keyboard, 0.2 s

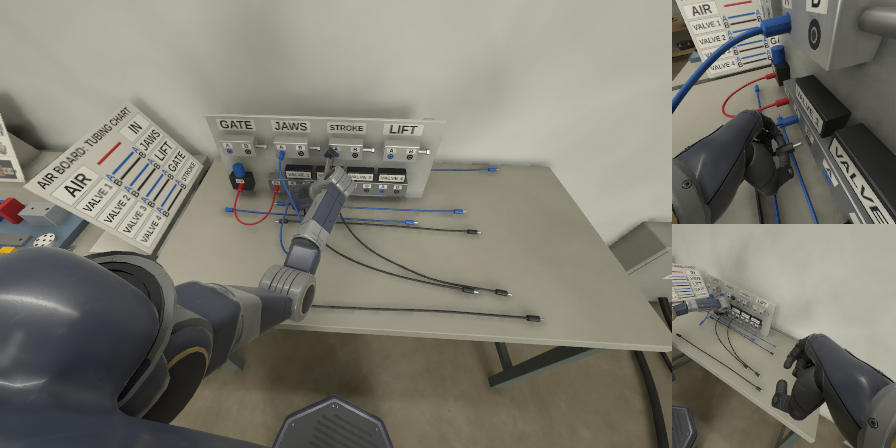R 573 243 48, -40 90 19, -13 -26 96, 10, tips 17 29 106, 18 64 108, 6 44 74, -10 40 66, -21 39 59. L -102 620 625, 2 88 48, 100 0 -5, 1, tips 17 -35 106, 19 -57 108, 6 -45 63, -10 -42 56, -22 -42 51. Base. Head 24 50. Camera 1514, 0 77 64, 100 0 0

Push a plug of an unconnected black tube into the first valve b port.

R> x1 L> a1 f1 w7 q1 x1
